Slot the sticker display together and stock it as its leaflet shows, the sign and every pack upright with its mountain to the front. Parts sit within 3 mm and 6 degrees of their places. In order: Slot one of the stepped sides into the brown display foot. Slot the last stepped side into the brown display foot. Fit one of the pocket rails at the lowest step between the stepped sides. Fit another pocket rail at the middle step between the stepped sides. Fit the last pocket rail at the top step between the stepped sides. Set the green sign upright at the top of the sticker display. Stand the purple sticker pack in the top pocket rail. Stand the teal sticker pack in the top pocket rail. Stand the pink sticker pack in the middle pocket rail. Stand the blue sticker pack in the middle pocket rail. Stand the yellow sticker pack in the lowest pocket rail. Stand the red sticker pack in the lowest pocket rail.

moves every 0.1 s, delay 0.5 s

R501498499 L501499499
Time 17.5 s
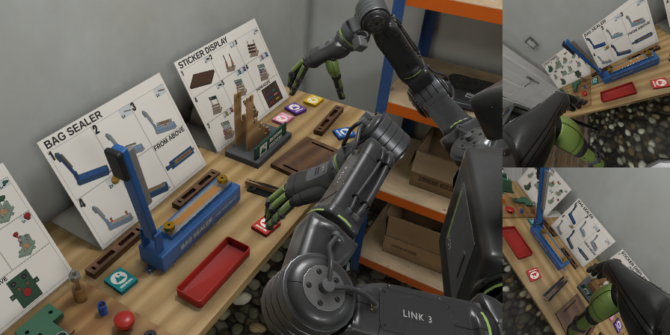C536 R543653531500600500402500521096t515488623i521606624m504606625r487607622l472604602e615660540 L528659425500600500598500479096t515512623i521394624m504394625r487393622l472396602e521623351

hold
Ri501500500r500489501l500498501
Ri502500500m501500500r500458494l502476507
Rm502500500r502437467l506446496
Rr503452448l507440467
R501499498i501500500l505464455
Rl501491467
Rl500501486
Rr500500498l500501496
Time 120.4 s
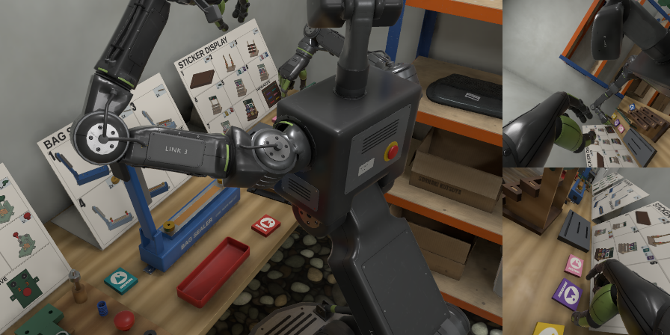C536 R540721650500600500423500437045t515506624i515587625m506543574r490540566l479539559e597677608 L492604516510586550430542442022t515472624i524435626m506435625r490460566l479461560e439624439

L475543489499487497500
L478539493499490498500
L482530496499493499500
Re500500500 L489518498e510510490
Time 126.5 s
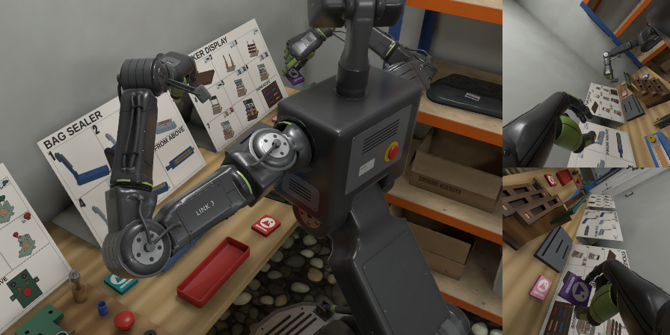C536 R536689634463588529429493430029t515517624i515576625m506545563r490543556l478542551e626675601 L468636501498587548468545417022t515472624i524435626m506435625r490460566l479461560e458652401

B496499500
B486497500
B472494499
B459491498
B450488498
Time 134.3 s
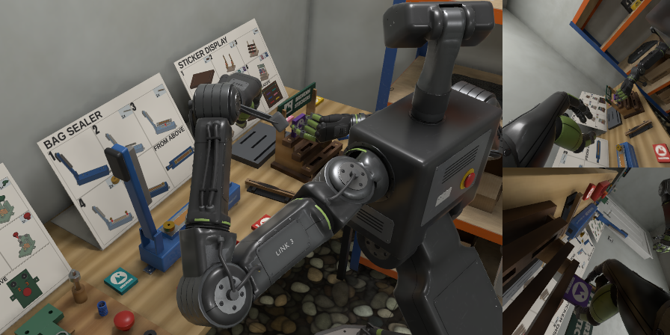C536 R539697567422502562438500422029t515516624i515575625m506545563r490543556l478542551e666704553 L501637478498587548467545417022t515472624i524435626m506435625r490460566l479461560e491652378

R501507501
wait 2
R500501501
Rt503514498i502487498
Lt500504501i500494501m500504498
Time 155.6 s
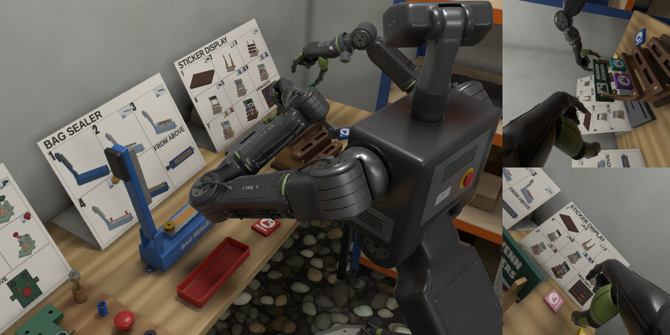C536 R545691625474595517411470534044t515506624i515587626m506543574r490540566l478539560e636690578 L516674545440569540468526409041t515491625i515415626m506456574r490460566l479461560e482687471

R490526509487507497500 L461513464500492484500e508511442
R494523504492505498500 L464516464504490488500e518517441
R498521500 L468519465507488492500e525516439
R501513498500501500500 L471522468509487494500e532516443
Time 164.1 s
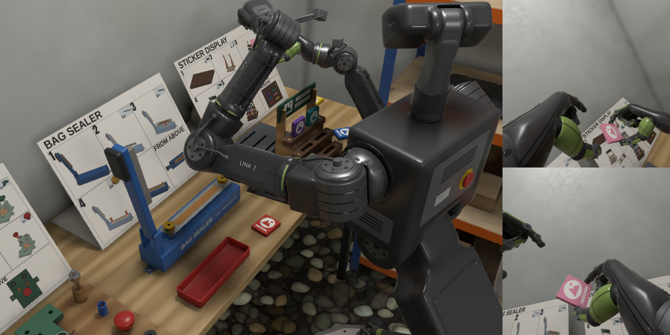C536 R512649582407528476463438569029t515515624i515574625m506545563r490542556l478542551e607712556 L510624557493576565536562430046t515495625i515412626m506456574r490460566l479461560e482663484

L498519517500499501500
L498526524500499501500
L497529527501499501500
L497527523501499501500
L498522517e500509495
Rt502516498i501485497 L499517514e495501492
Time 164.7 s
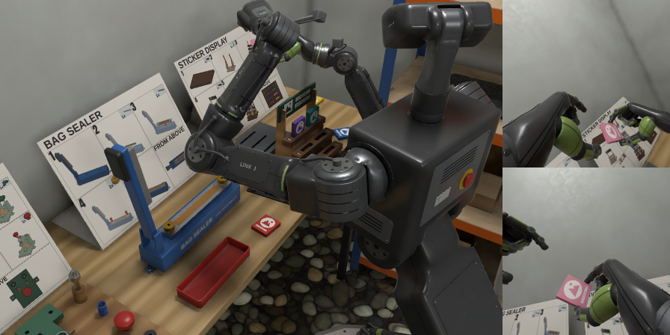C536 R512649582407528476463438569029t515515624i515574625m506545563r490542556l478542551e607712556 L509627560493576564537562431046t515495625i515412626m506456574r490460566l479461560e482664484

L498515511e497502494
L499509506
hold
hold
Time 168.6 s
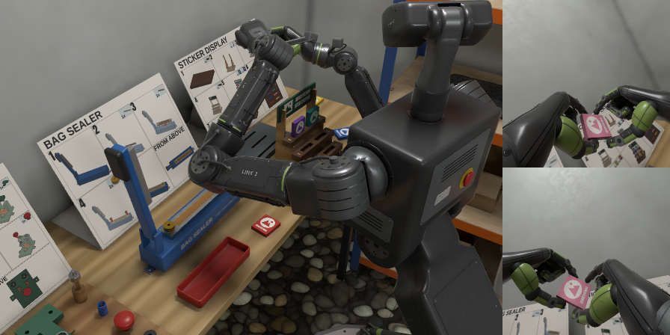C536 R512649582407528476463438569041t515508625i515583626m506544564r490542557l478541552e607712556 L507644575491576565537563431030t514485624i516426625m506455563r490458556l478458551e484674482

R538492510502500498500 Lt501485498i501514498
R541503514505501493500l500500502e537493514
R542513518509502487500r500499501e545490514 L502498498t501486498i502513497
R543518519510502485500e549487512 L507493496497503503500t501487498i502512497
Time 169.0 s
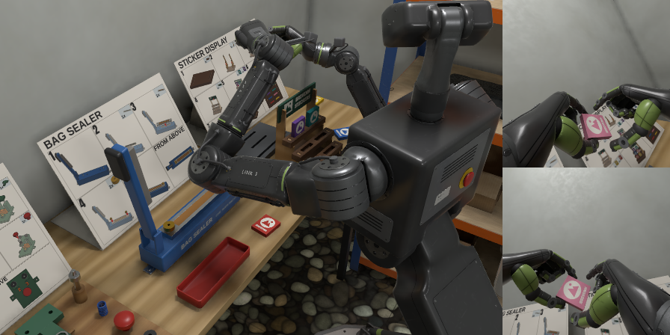C536 R514648582407528476463438569048t516503625i515590625m506543573r490541562l478540556e609712557 L507644575491576565537563431030t514485624i515426625m506455563r490457556l478458551e484674482

R543519520510501484500r500499501e549485508 L514489494494506506500t501488499i502511498
R542519520510501484500l501499500e544485505 L519492496492509509500t500486498i501513498
R540518520510502484500 L522498498491512510500t501481497i502517497
R538519520510502485500 L525506499491513511500t501480497i502518496
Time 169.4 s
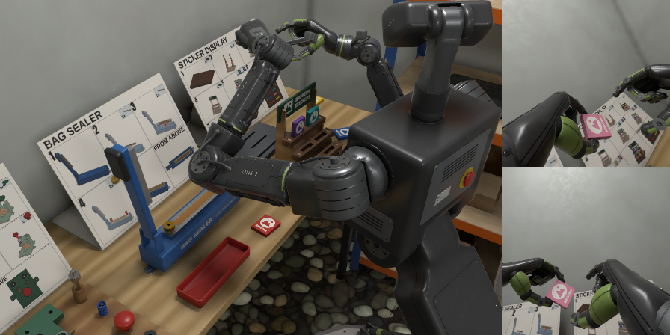C536 R530647588408534478461437567048t515503625i515590625m506544574r490541564l479540558e622710562 L507644575491576565537563431030t515485624i514426626m506455563r490457556l478458551e484674482

R536517519510501486500 L528513500491513511500t502481497
R529514514508501488500 L531521501492513510500t501483497i501516496
R521510510506501491500 L533526500492513510500
R511505505 L535532498492514510500t501484498i501515497
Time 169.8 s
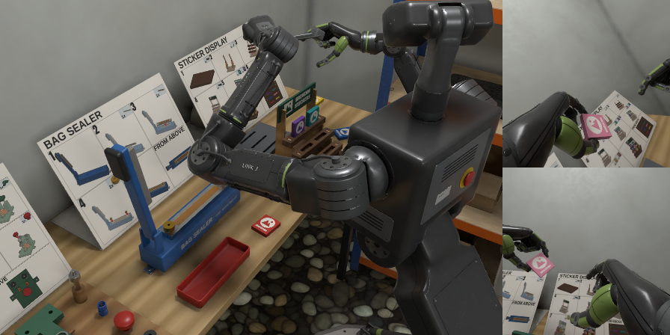C536 R549657597418556487448438559048t515503625i515590625m506544574r490540566l479539559e643704566 L512642574489580559525560424030t515485624i515426625m506455563r490457556l478458551e483668484

L538535496493514510500
R499499498500500499500 L538537496493514510500i502515497
L538538497493514511500i503515497
L536538499493513511500
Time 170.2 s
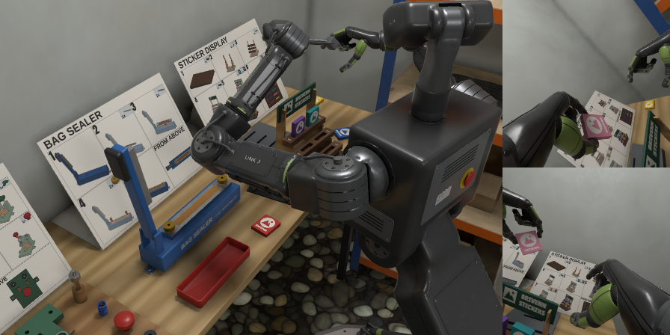C536 R565665606432573498437442552048t515503625i515590625m506544574r490540566l479539559e656699565 L525648574486585550500551414030t514485624i515426625m506455563r490457556l478458551e485665488

L532537500492513510500
L525536503491513510500t501483497i501516497
L518535505491512511500
L509536508491512510500e509498508
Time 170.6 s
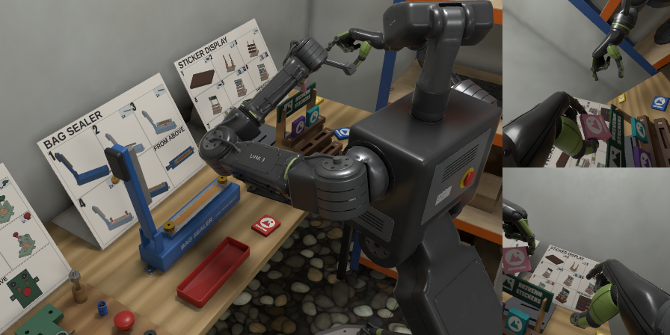C536 R568667608435576500435444551048t516503625i515590625m506544574r490540566l479539559e658698565 L540664573482588544475539411030t514485624i514426625m506455563r490457556l478458551e489668491

L502536509491511509500e504493505
L498532506494507506500e500492502
L498524502498503502500e499499500
L498513499499501500500t501485498i502515497
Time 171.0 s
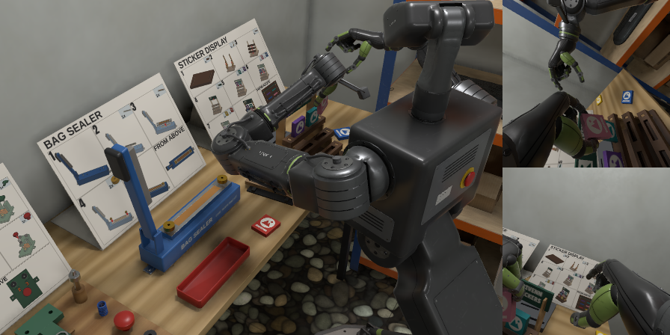C536 R568667608435576500435444551048t515503625i515590625m506544574r490540566l479539559e659698565 L554681574476590537452522415030t514485624i515426625m506455563r490457556l478458551e496671496

hold
hold
hold
hold
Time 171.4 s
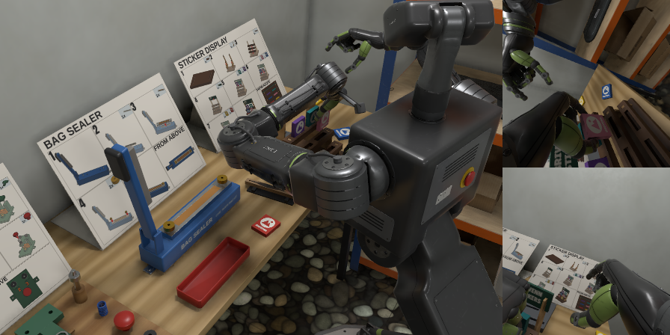C536 R568667608435576500435444551048t515503625i515590625m506544574r490540566l479539559e658697565 L556696578468590530438504422029t515485624i515425625m506455563r490457556l478458551e498669498

hold
hold
L499499499
hold
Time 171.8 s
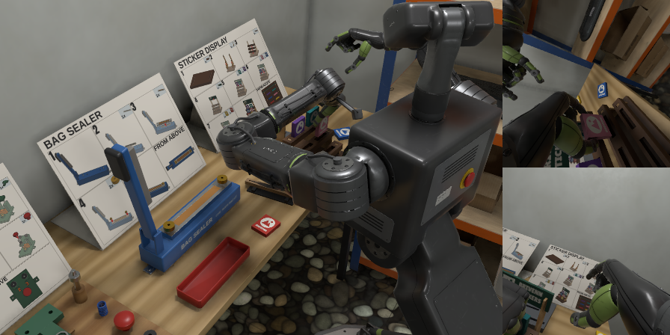C536 R568667608435576500435444551048t515503625i515590625m506544574r490540566l479539559e658698565 L556700578468590529437503422029t515485624i515425625m506455563r490457556l478458551e497669498

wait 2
L500503498500501499500
L499506498
R499499498 L499505499500501499500
hold
R500498498
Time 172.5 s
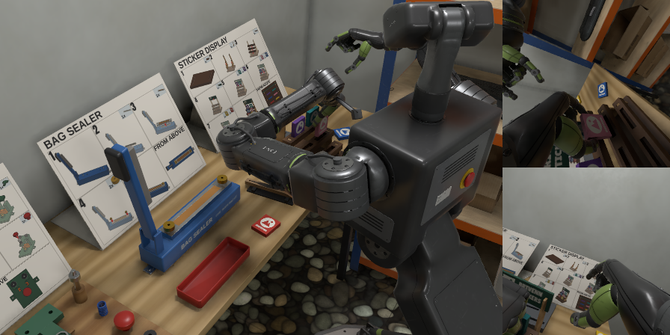C536 R568667608435576500435444551048t515503625i515590625m506544574r490540566l479539559e658698565 L556700578468590529437503422029t515485624i515425625m506455563r490457556l478458551e497669498

hold
hold
hold
L500501498
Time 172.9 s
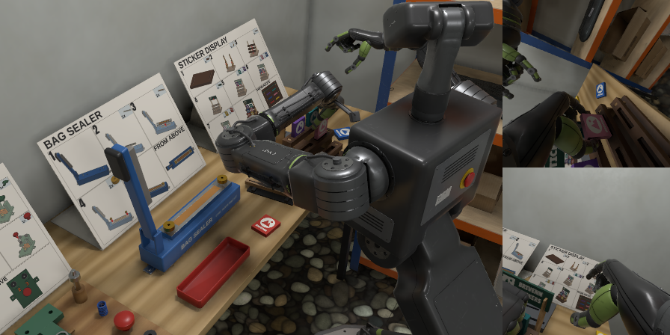C536 R568667608435576500435444551048t516503625i515590625m506544574r490540566l479539559e658698565 L555702578470591529436504423029t515485624i515425625m506455563r490457556l478458551e497671497

L500503499
L500504499499500500500
L500503498
L500502498
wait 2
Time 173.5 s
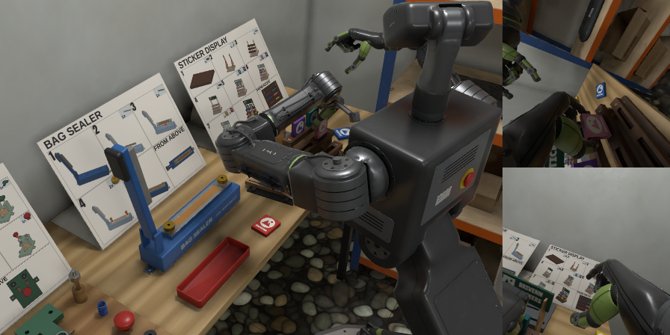C536 R568667608435576500435444551048t516503625i515590625m506544574r490540566l479539559e658698565 L555703578470591529436504423029t515485624i515425625m506455563r490457556l478458551e497671497

hold
hold
L500503498501500500500
L500507498
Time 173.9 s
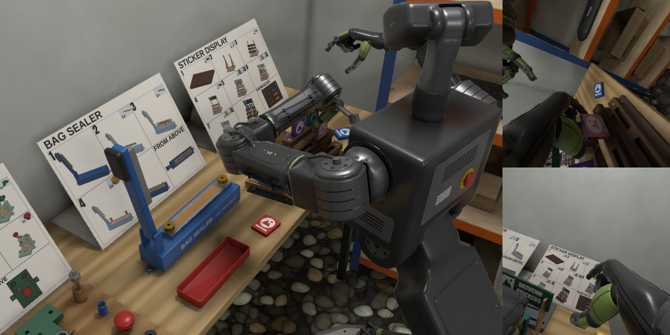C536 R568667608435576500435444551048t516503625i515590625m506544574r490540566l479539559e658698565 L555705578470591528436503423029t515485624i515425625m506455563r490457556l478458551e497672497

L500505498
L499501499
hold
hold
Rt499503500i500498500 Lt500489499i501512498
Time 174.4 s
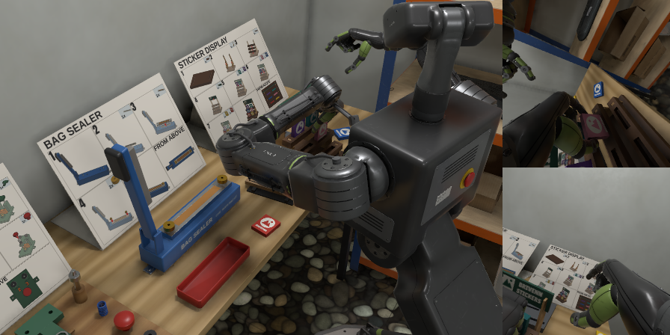C536 R568667608435576500435444551048t515503625i515590625m506544574r490540566l479539559e658698565 L555706578470591529436503423029t515485624i515425625m506455563r490457556l478458551e497673497

Rt500506500i501493500m500500499 Lt500496500i501504500
Rt500502500i500498500m500499500 Lt500501500i500499500
Rt500508500i500491500m500500499r500500499 Lt500503500i500497500
Rt500499500i500502500m500500501r500500501 Lt500505500i500495500
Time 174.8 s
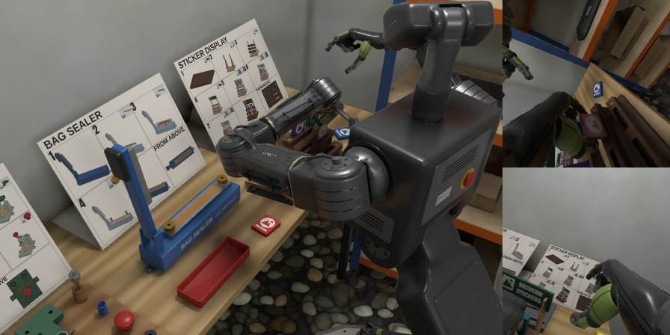C536 R568667608435576500435444551048t516503625i515590625m506544574r490540566l479539559e658698565 L555707578470591529436504423029t514485624i515425625m506455563r490457556l478458551e497674496

Rr500500501 Lt501507500i500491500m500501505r500502503l500501504
Lt501504500i500493500m500502507r500503504l500501503
Ri500502500 Lt501501500m500501507r500500505l501502506
R500499498 L501496498m500500506r500501503l500501503
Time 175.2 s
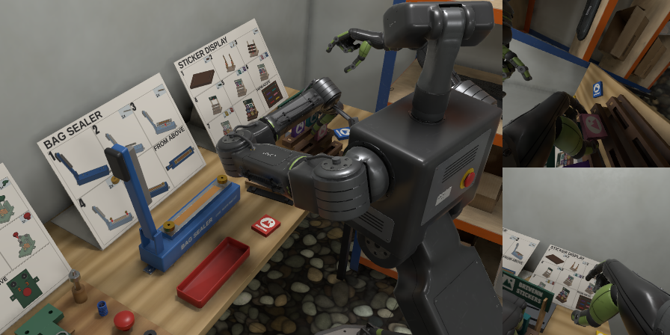C536 R568667608435576500435444551042t515507625i515585625m506543574r490540566l479539559e658698565 L555707578470591529436504423032t514486624i515423625m506455563r490457556l478458551e497674496

R501503499496502501500 L503485496r500500502l500500503
R502508499492505502500 L504473494r500500502l500500502
R506519499489507502500 L501467489501499499500m500500501r500500502l501501502
R510530500486508501500 L494468482502497497500r500500502l501500501
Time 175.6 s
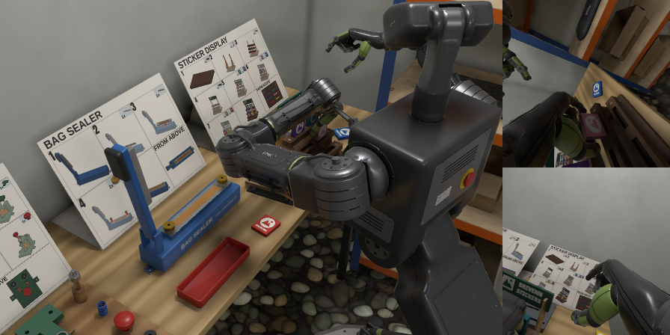C536 R568667608435576500435444551043t515507625i515587625m506544575r490540566l479539559e658698565 L555707578470591529436503423041t515492624i514415625m506457569r490459559l478460554e497674496

R513537501485508501500 L480474474504493494500r500500502l501500501
R514540502485509500500 L467481466506491491500r500500502l500500501
R515541503485509500500 L461485464506490490500
R515540505486509500500 L460486467505490490500e470506458
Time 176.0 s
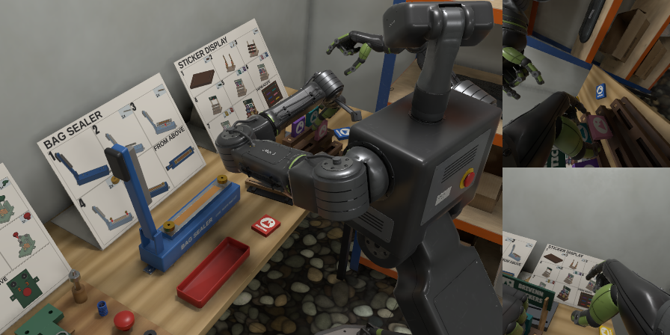C536 R569670608433575497438447558044t515507625i515587626m506544575r490540566l479539559e659699563 L556700576470591529436504423041t515492624i514415625m506457573r490459563l478460558e497671497

R517540506486509500500 L460486469503489490500e473503456
R518539506485509500500e501510480 L459486469503489491500e476502454
R517537505485509500500e500509483 L458485469503490492500
R516535504485509500500e500507486 L457484469502490492500
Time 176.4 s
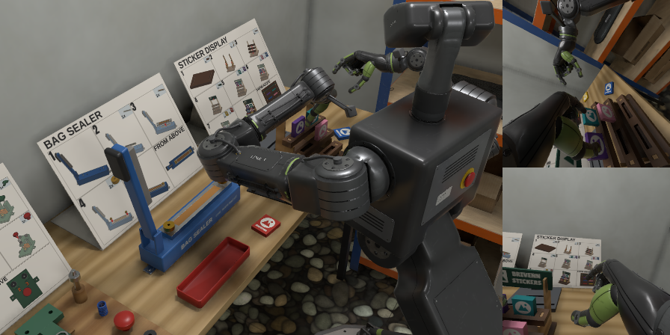C536 R575687609432572489448462576044t515507625i515587626m506544575r490540566l479539559e662707553 L547689565476591533446516418041t515492624i514415625m506457574r490459565l479461560e487670488

R513532502486508500500 L458482469502490493500
R510531499488507500500 L459483469501491493500
R504528497493504500500 L459483469501490494500
R498522496 L460482468501490495500
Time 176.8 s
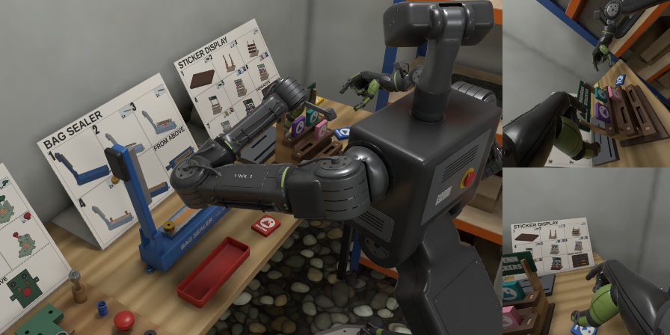C536 R582705611429568483459480589044t515507625i515587626m506544575r490540566l479539559e663712543 L529683551484592536462528412041t515492624i514415625m506457574r490459566l479461560e475672468

R496512497500501499500 L461483467501490495500
L462483467501490496500
R500498499500500500500 L463482467501490497500
L464481468501489498500
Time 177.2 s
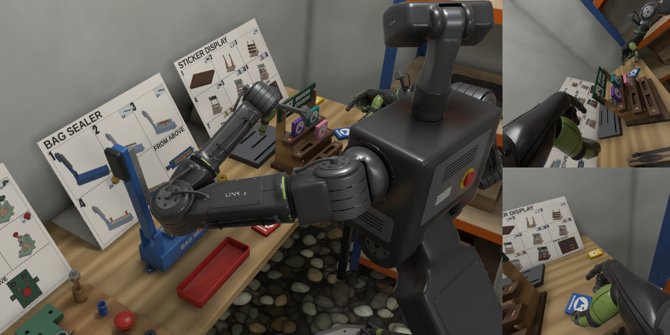C536 R587719612427564478470498595044t515507625i515587626m506544575r490540566l479539559e663715537 L511676538489593536479533408041t515492624i514415625m506457574r490459566l479461560e468671446

L465483469501488499500
L466484471502489500500
R500499500 L472487476502490500500
L480490483501492501500
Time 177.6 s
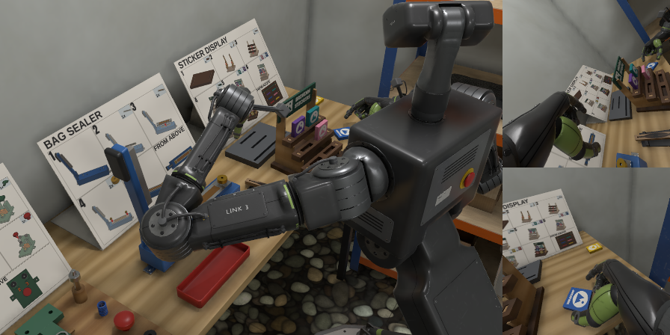C536 R586724611427564478471499596044t515507625i515587626m506544575r490540566l479539559e662717534 L494669524490592537496536407041t515492624i514415625m506457574r490459566l479461560e467665424

L490495491
hold
L500499500500500500500
hold
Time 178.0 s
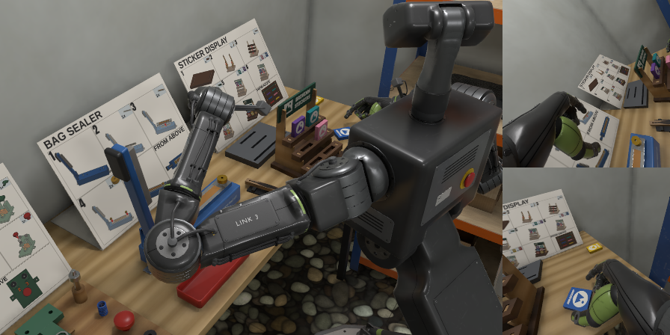C536 R586723611427564478470499595044t515507625i515587626m506544575r490540566l479539559e662717534 L479662511485592537512539409041t515492624i514415625m506457574r490459566l479461560e472658405

L500499500
hold
L500500501
R501500501
L501500501
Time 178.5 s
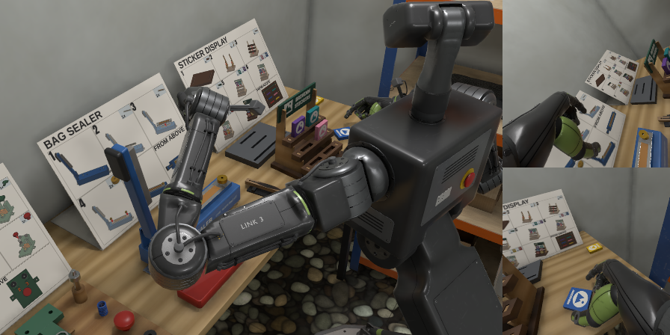C536 R586723611427564478470499595044t515507625i515587626m506544575r490540566l479539559e662717535 L475660508482591537516539410041t515492624i514415625m506457574r490459566l479461560e474655399

hold
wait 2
R497508499
R494517498499499500500
R493520498
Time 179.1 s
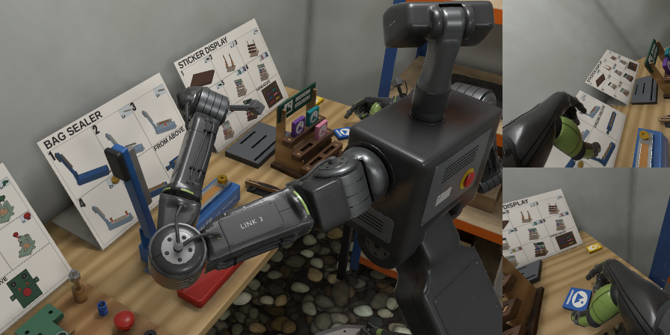C536 R586724612427564478470499595044t515507625i515587626m506544575r490540566l479539559e662717535 L475660508482591537516539410041t515492624i514415625m506457574r490459566l479461560e474656400

R495518498
R498510498
hold
hold
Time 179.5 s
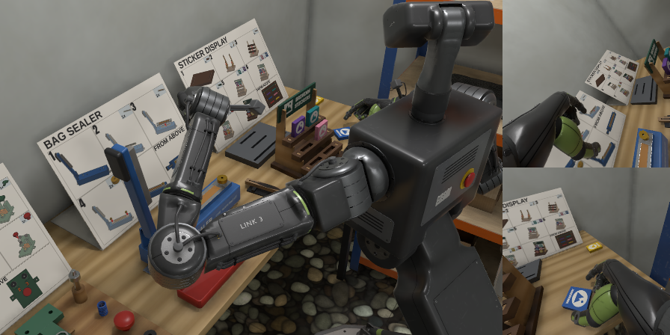C536 R585726611427564477470499595044t515507625i515587626m506544575r490540566l479539559e661717534 L475660508482591537516539410041t515492624i514415625m506457574r490459566l479461560e474656400

Rl499501501
Rt500504500i500495500
Rt500510500i500488500
Rt500510500i500489500
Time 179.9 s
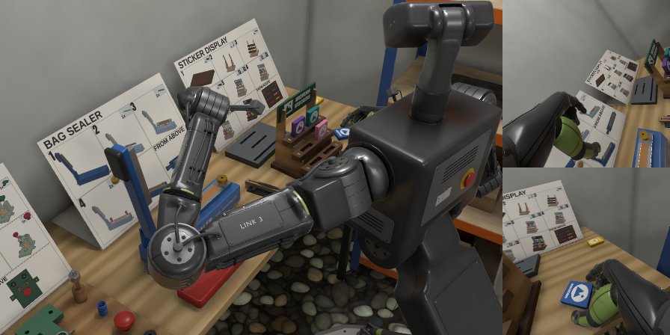C536 R584732611427564477470499595044t515507625i515587626m506544575r490540566l479539559e660719533 L475660508482591537516540410041t515492624i514415625m506457574r490459566l479461560e474656400

Rt500508500i500495500
R499502500499500500500t500497500
Rt501512498i502484497m500500498r500500498l500500499
Rt502528493i504469491m500500497r500500497l500500497
Rt503538489i505464487m500500497
